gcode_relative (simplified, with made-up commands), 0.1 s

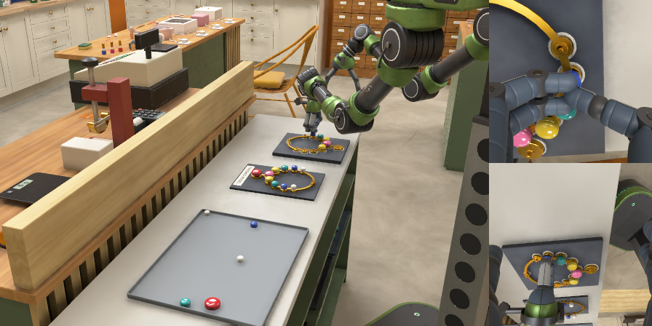R 700 -231 992, -14 22 -97, -84 -54 0, 126, tips 0 -75 146, 12 74 147, -12 74 147. L 666 -50 864, -1 3 -100, 34 -94 -3, 0, tips 0 3 128, 12 -4 130, -12 -4 129. Base. Camera -712 1380 1608, 72 -57 -41, -62 -79 0

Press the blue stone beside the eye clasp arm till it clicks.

T2 G91 G1 X0.6 Y-0.4 Z-1.0
